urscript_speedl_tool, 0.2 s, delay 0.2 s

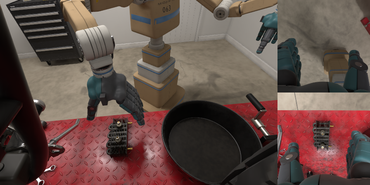R -117 410 331, 1 100 -3, 100 0 5, 156, tips 0 -96 181, 43 93 184, 14 93 184, -14 93 184, -43 93 184. L 759 454 867, 0 100 0, -66 0 -75, 156, tips 0 97 180, 43 -93 183, 14 -93 183, -14 -93 183, -43 -93 183. Camera 559, -5 69 73, 100 8 0

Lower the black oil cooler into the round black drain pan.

speedl(in_tool([-0.010, -0.011, 0.054, 0.00, 0.00, 0.00]), a=5) # right
rq_move(4) # right
set_thumb([0.000, 0.006, -0.009]) # right
set_index([0.000, -0.020, -0.003]) # right
set_middle([0.000, -0.020, -0.003]) # right
set_ring([0.000, -0.020, -0.003]) # right
set_little([0.000, -0.020, -0.003]) # right
speedl(in_tool([0.000, 0.000, 0.000, 0.00, 0.00, 0.00]), a=5) # left
rq_move(0) # left
set_thumb([0.000, 0.000, 0.000]) # left
set_index([0.000, 0.000, 0.000]) # left
set_middle([0.000, 0.000, 0.000]) # left
set_ring([0.000, 0.000, 0.000]) # left
set_little([0.000, 0.000, 0.000]) # left
